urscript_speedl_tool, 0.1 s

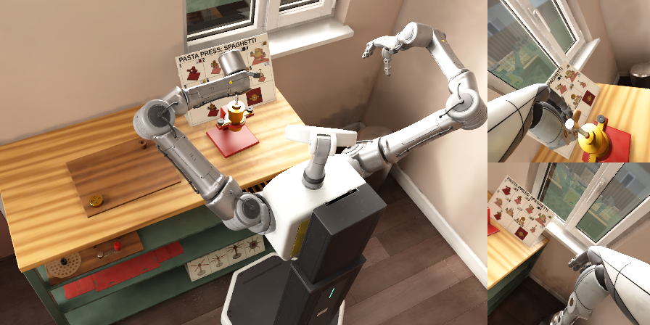R 586 1206 1467, 0 100 0, -51 0 86, 104, tips 9 -10 133, 25 112 135, 7 113 135, -11 113 131. L 55 1252 1351, 0 100 0, -11 0 -99, 16, tips 16 -35 134, 23 -71 136, 6 -63 134, -11 -46 60. Base. Camera 1554, 5 78 62, 100 -6 0

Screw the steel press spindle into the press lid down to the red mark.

speedl(in_tool([0.000, 0.000, 0.000, 0.00, 0.00, 0.00]), a=5) # right
rq_move(0) # right
set_thumb([0.000, 0.000, 0.000]) # right
set_index([0.000, 0.000, 0.000]) # right
set_middle([0.000, 0.000, 0.000]) # right
set_ring([0.000, 0.000, 0.000]) # right
speedl(in_tool([0.000, 0.000, 0.000, 0.00, 0.00, 0.00]), a=5) # left
rq_move(253) # left
set_thumb([0.000, 0.071, 0.031]) # left
set_index([0.000, -0.043, 0.017]) # left
set_middle([-0.003, -0.012, 0.010]) # left
set_ring([0.000, 0.000, 0.000]) # left
set_base([0.000, 0.000, 0.00])
